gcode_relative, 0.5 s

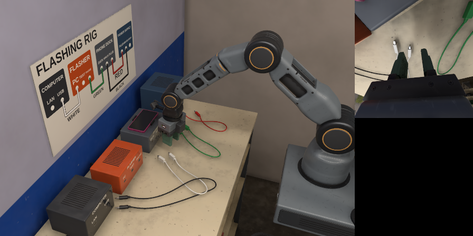R 585 -9 76, 8 -3 -100, -28 -96 1, 32. Base. Camera 207 938 871, 29 -77 -57, -94 -35 0

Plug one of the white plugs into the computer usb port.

G91 G1 X9.8 Y51.1 Z-20.9 A0.9 B1.8 C-3.7 S29.9
